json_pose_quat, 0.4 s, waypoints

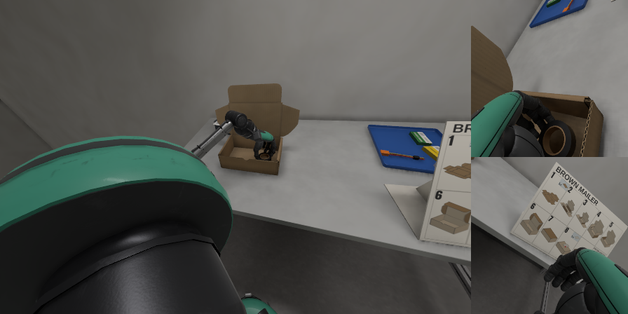R 441 -240 954, 14 10 -98, 81 56 17, 42, tips 15 18 124, 21 75 125, 4 75 125, -12 76 122, -28 78 109. L 456 470 859, 0 0 -100, -99 11 0, 48, tips 15 -12 125, 21 -76 126, 5 -74 125, -13 -67 121, -28 -70 109. Base. Head 57 34. Camera 113 75 1285, 36 69 -63, 83 -54 -12
{"right": {"position": [0.441, -0.240, 0.954], "rotation": [0.039, 0.461, 0.883, 0.079], "gripper": 0.042, "thumb": [0.015, 0.018, 0.124], "index": [0.021, 0.075, 0.125], "middle": [0.004, 0.075, 0.125], "ring": [-0.012, 0.076, 0.122], "little": [-0.028, 0.078, 0.109]}, "left": {"position": [0.456, 0.470, 0.859], "rotation": [0.003, 0.666, -0.746, 0.000], "gripper": 0.048, "thumb": [0.015, -0.012, 0.125], "index": [0.021, -0.076, 0.126], "middle": [0.005, -0.074, 0.125], "ring": [-0.013, -0.067, 0.121], "little": [-0.028, -0.070, 0.109]}, "base": [0.000, 0.000, 0.000], "head": [0.999, 0.601]}

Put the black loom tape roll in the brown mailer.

{"right": {"position": [0.441, -0.241, 0.954], "rotation": [0.041, 0.461, 0.883, 0.080], "thumb": [0.015, 0.017, 0.124], "index": [0.021, 0.076, 0.125], "middle": [0.004, 0.075, 0.126], "little": [-0.027, 0.078, 0.109]}, "left": {"position": [0.457, 0.469, 0.824], "rotation": [0.001, 0.671, -0.742, 0.002], "gripper": 0.034, "thumb": [0.016, -0.032, 0.122], "index": [0.021, -0.063, 0.123], "middle": [0.005, -0.066, 0.123]}}
